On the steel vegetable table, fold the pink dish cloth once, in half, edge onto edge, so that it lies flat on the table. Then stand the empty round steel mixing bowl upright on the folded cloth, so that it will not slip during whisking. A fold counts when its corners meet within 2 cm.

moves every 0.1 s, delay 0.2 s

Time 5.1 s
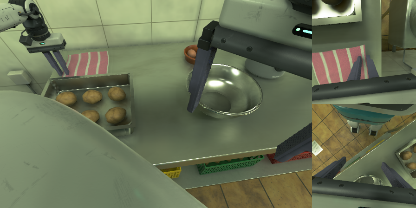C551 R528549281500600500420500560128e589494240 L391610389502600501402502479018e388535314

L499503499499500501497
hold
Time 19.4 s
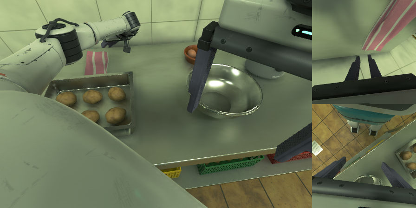C551 R528549281500600500420500560128e589494240 L431599436438563548427476436027e438545339

L506493485488510493500
L506494484488511493500
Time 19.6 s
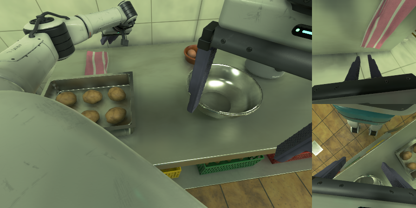C551 R528549281500600500420500560128e590494240 L432595435445569547422478441027e432542338

L506494483488511493500
L506493482488510493500
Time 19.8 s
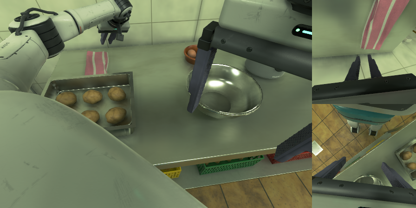C551 R528549281500600500420500560128e590494240 L434594431452576544417477449027e427540337

L506493482488511493500
L506494482487511493500
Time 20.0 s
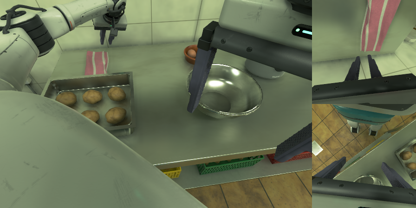C551 R528549281500600500420500560128e590494240 L435592428460582541412478459027e422538336

L506493482487510493500
L506493482488510493500
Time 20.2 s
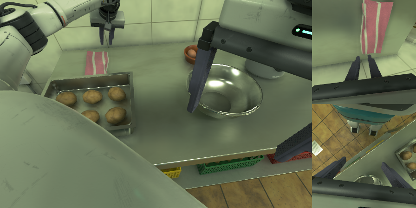C551 R528549281500600500420500560128e590494240 L436590424468588536407480469027e419537335

L505493481488510493500
L505493481488511493500
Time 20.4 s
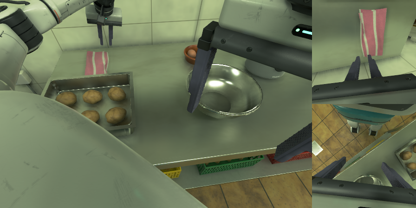C551 R528549281500600500420500560128e590494240 L438589420476592530404482478027e417536335

L506493482488511493500
L505492482487510493500
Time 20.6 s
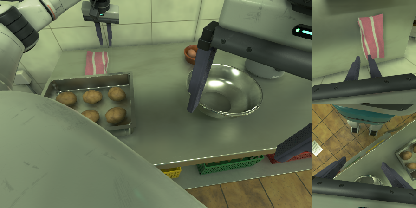C551 R528549281500600500420500560128e590494240 L439587416483596523402486487027e416534334

L506491481487510493500
L505492482489510494500
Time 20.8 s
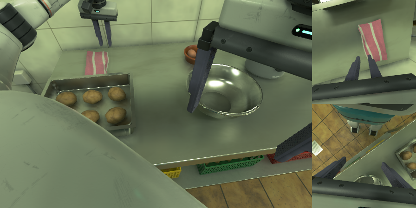C551 R528549281500600500420500560128e590494240 L440586411490598515400491497027e416534334

L503496489493506496500
L501499496
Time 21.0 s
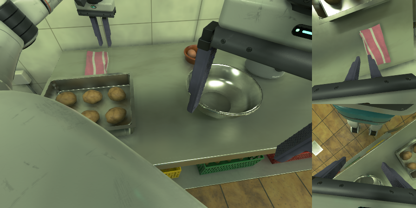C551 R528549281500600500420500560128e590494240 L442584407497600506400496506027e417532335

hold
hold
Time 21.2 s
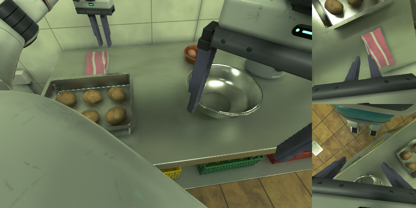C551 R528549281500600500420500560128e590494240 L442583405500600500401500511027e418532335

hold
hold
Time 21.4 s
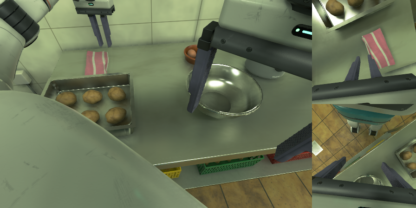C551 R528549281500600500420500560128e590494240 L442582404501600500401501511027e418532335

L520494489499501496540
L541487477499502492540
L548485473499502491540
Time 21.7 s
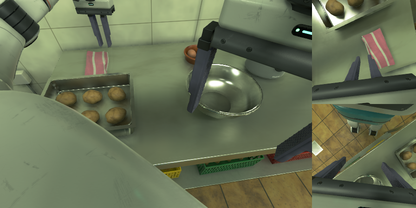C551 R528549281500600500420500560128e590494240 L443582404501600500401501511027e418532335

L548486473498502490540
L549489473497502490528
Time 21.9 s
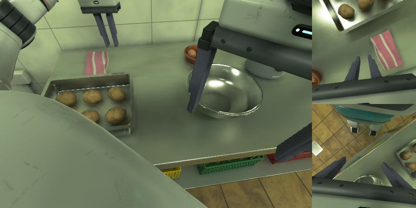C551 R528549281500600500420500560128e590494240 L454579398508600499401508513031e416532334

L550491472497501489500
L550493472498501489500
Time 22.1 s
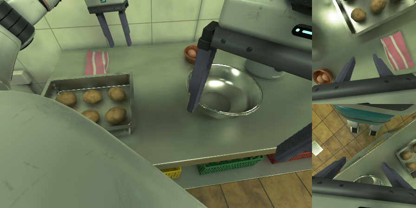C551 R528549281500600500420500560128e590494240 L464576392515599498402515514067e415533334

L549495472498502489500
L550496472498502489500
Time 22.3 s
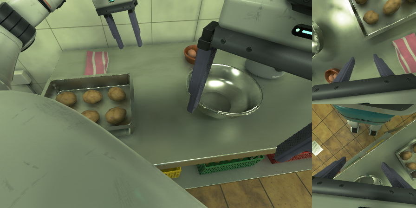C551 R528549281500600500420500560128e590494240 L476574386523597496404523515067e415534334

L550496472497502489500
L550497472497502489500
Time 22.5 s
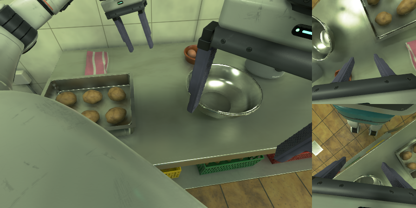C551 R528549281500600500420500560128e590494240 L486573380530595495406531516070e416535334

L549500473498502490500
L547506474499502492500
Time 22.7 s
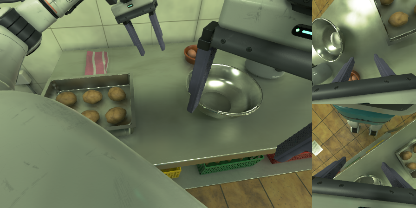C551 R528549281500600500420500560128e590494240 L498572374538592493409538517070e417537335

L544512475499501494500
L541518476499501496500
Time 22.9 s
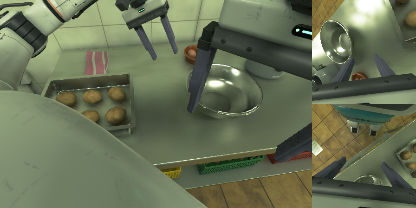C551 R528549281500600500420500560128e590494240 L508573368544590491412544517070e419538335

L536519479499501496500
L522512488
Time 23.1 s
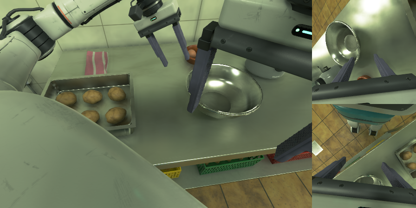C551 R528549281500600500420500560128e590494240 L518576362547588490414548518070e422541336

L507504496
hold
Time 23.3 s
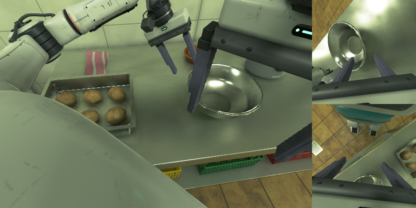C551 R528549281500600500420500560128e589494240 L525580358549587489415550518070e426543337

hold
L499510488e493500498
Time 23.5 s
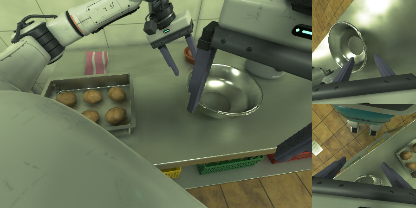C551 R528549281500600500420500560128e590494240 L526581358549587489415550518070e427544337

L500519477
L504522482
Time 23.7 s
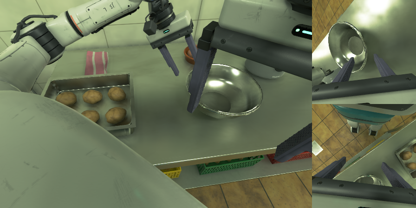C551 R528549281500600500420500560128e590494240 L526581357549586489415550518070e427544337

L510523492
L513523496
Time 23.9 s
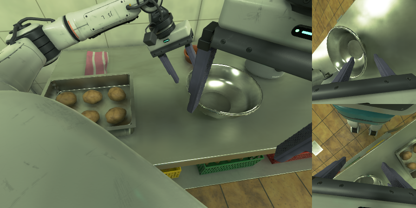C551 R528549281500600500420500560128e590494240 L526586352549587490415550518070e424545336

L512521498
L507513499
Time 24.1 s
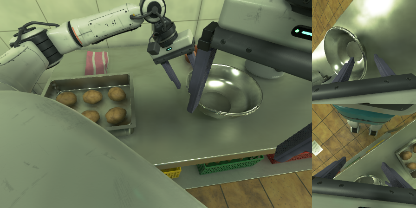C551 R528549281500600500420500560128e590494240 L529591350549587489415550518070e425547336

hold
hold
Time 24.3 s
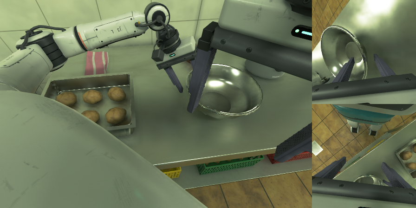C551 R528549281500600500420500560128e590494240 L531596350549587489415550518070e427549336

hold
hold
L500500500500500500460
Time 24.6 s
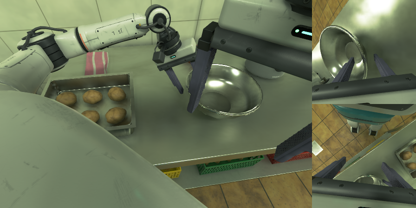C551 R528549281500600500420500560128e590494240 L531596350549587489415550518070e427549336

L500500500500500500460
L500500500500500500460
hold
L500500500500500500460
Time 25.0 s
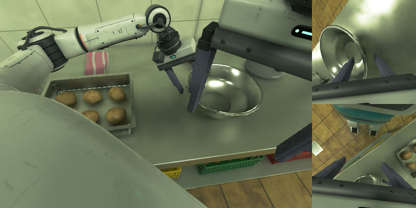C551 R528549281500600500420500560128e590494240 L531596350549587489415550518070e427549336

L500500500500500500460
L500500500500500500476
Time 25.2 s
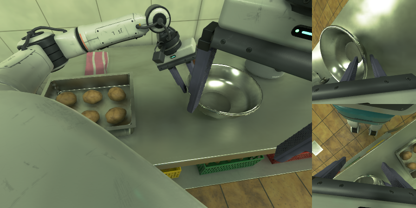C551 R528549281500600500420500560128e590494240 L531596350549587489415550518031e427549336

hold
hold
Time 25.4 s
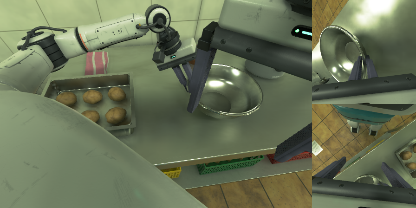C551 R528549281500600500420500560128e590494240 L531596350549586489415550518015e427549336

hold
L500492500
L500483500
L500475500
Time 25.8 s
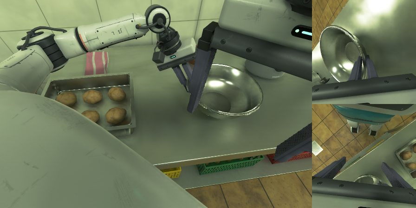C551 R528549281500600500420500560128e590494240 L531596350549586489416550518015e427550336

L501469500
L500465500
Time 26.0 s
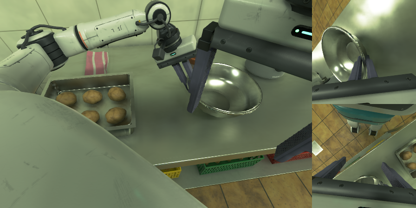C551 R528549281500600500420500560128e590494240 L531593350548587489415549518015e428548336

L501466500
L501478500
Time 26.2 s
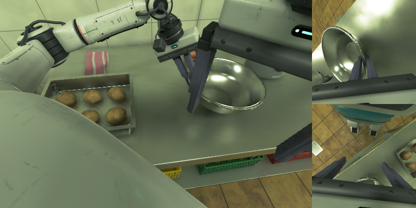C551 R528549281500600500420500560128e590494240 L531586350548587490415549518015e429546337

hold
hold
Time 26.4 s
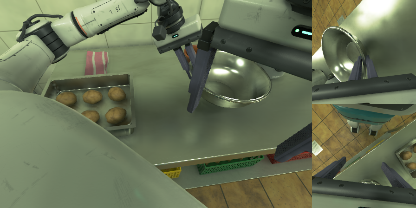C551 R528549281500600500420500560128e590494240 L531579350548587489415549518015e430543338

L500499500
L497498501500499498500
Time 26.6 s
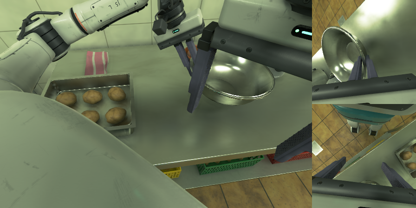C551 R528549281500600500420500560128e590494240 L531577350548587489415549518015e430543338

L480493506500496498500
L461489512500492498500
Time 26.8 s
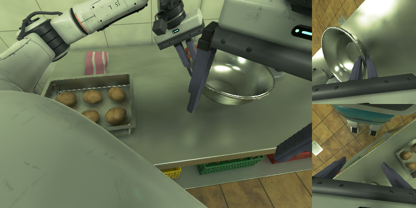C551 R528549281500600500420500560128e590494240 L531577350548587489415549518015e430543338

L453487515500490498500
L453487515500491498500
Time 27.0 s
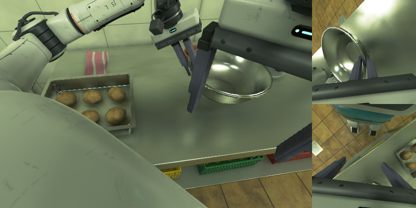C551 R528549281500600500420500560128e589494240 L527576351549587491415550516015e426542337

L453489516500491498500
L452492516500490499500
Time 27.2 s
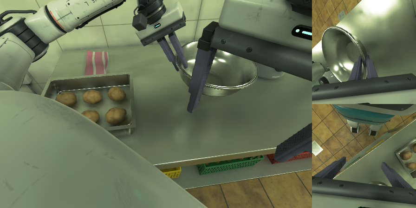C551 R528549281500600500420500560128e590494240 L517573355551586495414551509015e417541334

L451495515500490500500
L451497515500490499500
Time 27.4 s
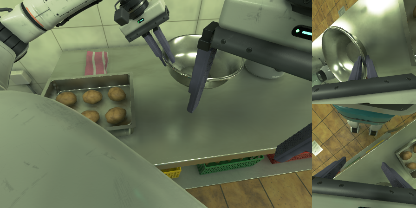C551 R528549281500600500420499560128e590494240 L506571358552586499414552504015e407538329

L451498516500490499500
L451499517500490500500
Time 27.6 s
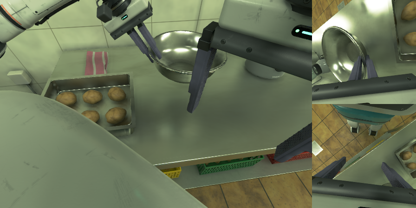C551 R528549281500600500420500560128e590494240 L495570361551586503414551497015e399536324

L451500517500490500500
L451500517501489499500
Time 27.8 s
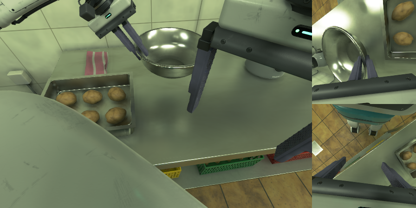C551 R528549281500600500420500560128e590494240 L484570365551585507415552490015e391533317

L451499516501489500500e482488475
L451498516500489500500
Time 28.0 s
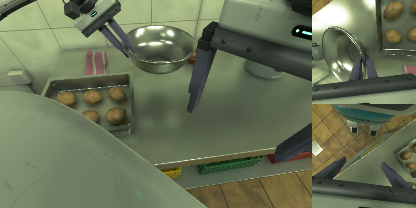C551 R528549281500600500420500560128e590494240 L474570369550586510416551484015e386529311

L452498518500489499500
L451500518500489499500
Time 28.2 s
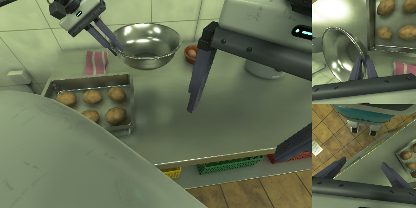C551 R528549281500600500420500560128e590494240 L462570372549586515417551477015e382526305

L451500518501489500500
L451499518501489500500
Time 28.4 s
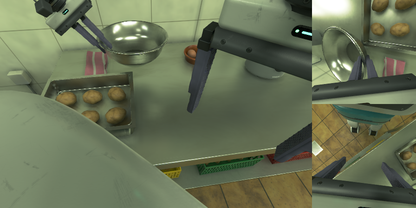C551 R528550281500600500420500560128e590494240 L452570376548586519420552470015e379524301

L451500518501489500500
L451503518500489499500
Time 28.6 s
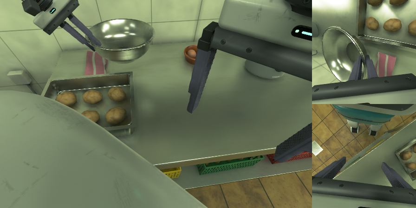C551 R528549281500600500420500560128e590494240 L441570380546586523423551463015e378523297

L452504519500489499500
L453507519501489500500
